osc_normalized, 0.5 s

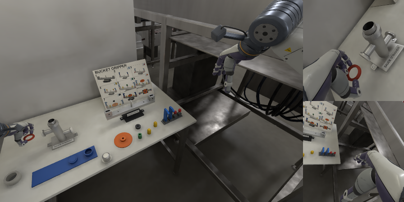R 581 -212 1289, 0 0 -100, 100 0 0, 96, tips 15 -12 123, 21 106 124, 4 106 125, -13 107 122, -28 104 102. L 554 661 929, 1 1 -100, -98 -20 -1, 25, tips 16 -19 107, 16 -75 108, 6 -43 69, -10 -41 61, -21 -40 56. Base. Camera 136 5 1539, 78 5 -62, 6 -100 0

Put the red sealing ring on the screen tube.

[0.000, 0.000, 0.000, 0.000, 0.000, 0.000, -1.00, 0.000, 0.000, 0.000, 0.000, 0.000, 0.000, 0.000, 0.000, 0.000, 0.000, 0.000, 0.000, 0.000, 0.000, 0.000, 0.209, -0.246, 0.424, 0.007, -0.002, 0.003, 0.50, -0.001, 0.010, -0.006, 0.000, 0.000, 0.000, 0.000, 0.001, 0.010, 0.000, 0.000, 0.013, -0.001, 0.006, 0.010, 0.000, 0.000, 0.000]
